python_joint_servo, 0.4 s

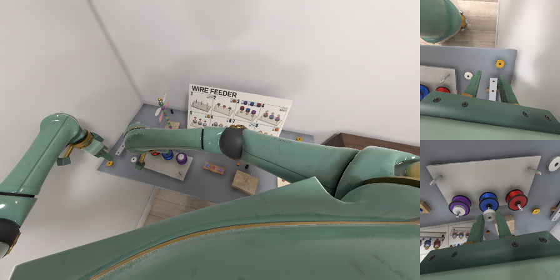R joints 55 -14 -80 61 64 -110 134, 447 100 89, 31 -14 -94, 42 91 0, 26. L joints 35 39 -32 84 86 -116 19, 476 350 94, 0 0 -100, 64 77 0, 38. Torso joints 418. Base. Head -15 58. Camera 107 -18 641, 51 -14 -85, -26 -97 0
right.servo_j([0.959, -0.245, -1.402, 1.073, 1.109, -1.917, 2.338])
right.gripper.move(0.026)
left.servo_j([0.619, 0.685, -0.561, 1.458, 1.507, -2.033, 0.331])
left.gripper.move(0.038)
torso.move(0.418)
base.move(0.000, 0.000, 0.000)
head.move(-0.262, 1.012)

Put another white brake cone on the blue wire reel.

right.servo_j([0.957, -0.253, -1.407, 1.045, 1.094, -1.887, 2.318])
right.gripper.move(0.016)
left.servo_j([0.619, 0.684, -0.561, 1.456, 1.506, -2.032, 0.329])
head.move(-0.261, 1.012)
